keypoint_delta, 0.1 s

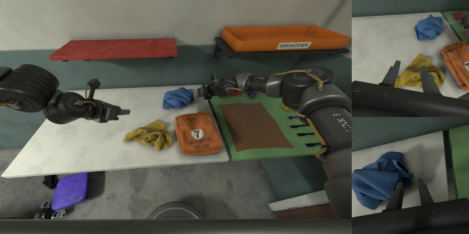R 149 519 649, -35 71 61, 93 19 32, 31. L -230 383 375, 29 70 66, 92 0 -40, 45. Base. Head 0 49. Camera 1391, 0 75 66, 100 0 0

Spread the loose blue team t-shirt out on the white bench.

R503507506478482499483501496 L500500500 B500500500
